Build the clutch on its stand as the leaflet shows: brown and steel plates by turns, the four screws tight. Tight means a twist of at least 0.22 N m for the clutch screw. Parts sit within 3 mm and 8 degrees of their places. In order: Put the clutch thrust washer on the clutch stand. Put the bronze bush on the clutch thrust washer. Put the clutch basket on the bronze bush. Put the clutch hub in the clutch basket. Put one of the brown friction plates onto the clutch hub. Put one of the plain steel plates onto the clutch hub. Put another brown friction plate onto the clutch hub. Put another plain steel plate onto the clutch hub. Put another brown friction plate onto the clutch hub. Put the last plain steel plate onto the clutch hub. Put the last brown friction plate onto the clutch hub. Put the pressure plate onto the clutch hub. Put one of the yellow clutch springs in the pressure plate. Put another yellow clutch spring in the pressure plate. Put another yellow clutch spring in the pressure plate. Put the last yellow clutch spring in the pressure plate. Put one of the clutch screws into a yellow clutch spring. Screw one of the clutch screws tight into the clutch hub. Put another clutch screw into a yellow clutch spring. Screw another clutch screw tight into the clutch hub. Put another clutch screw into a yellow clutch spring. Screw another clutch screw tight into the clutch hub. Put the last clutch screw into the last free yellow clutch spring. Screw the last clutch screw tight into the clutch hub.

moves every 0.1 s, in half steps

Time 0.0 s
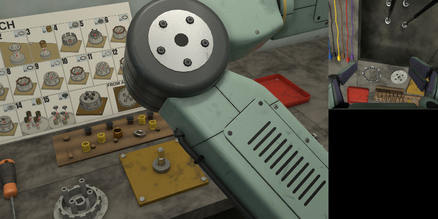C535 R585585360500600500414500449120e503535324

hold
B505500500
B518500500
B533500500
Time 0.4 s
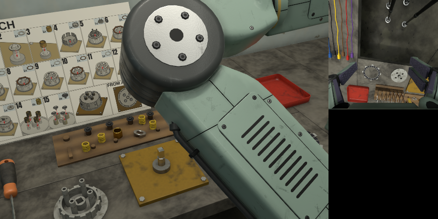C535 R583585363500600500414500449120e501535327

B541500500
B538500500
B523500500
hold
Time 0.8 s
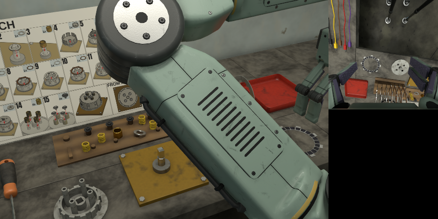C535 R575586376500600500414500449120e493535340

hold
hold
hold
hold
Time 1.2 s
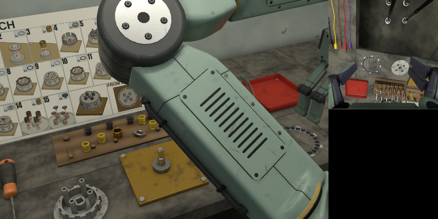C535 R576585375500600500414500449120e494535339

hold
R489502502500498500493e491512501
R475504506500494500486e480526502
R458508511500488500500e468548506
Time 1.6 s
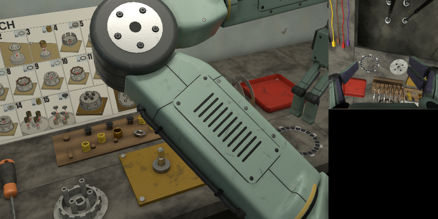C535 R572586376500600500416500446112e492538339

R444512517500482500483e461552495
R430514519500480500500
R424514519500478500494
R417516521500478500500
